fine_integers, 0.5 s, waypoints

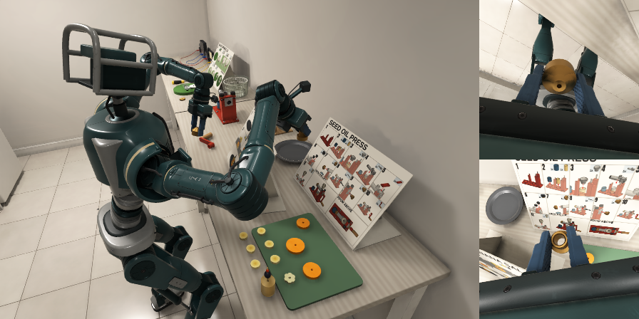R 483 -325 351, 67 5 -74, 8 -100 0, 22. L 315 114 221, -30 -4 -95, 11 -99 1, 44. Base. Camera -106 -898 785, 44 71 -55, 83 -55 -5
48303,-32452,35104,-29032,-1085,-11171,2245,31528,11429,22122,30771,1710,-4764,4366,0,0,0

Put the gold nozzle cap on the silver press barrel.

48264,-32401,35168,-29039,-1096,-11178,1465,31519,11497,22170,30763,1707,-4765,3770,1703,8911,-131
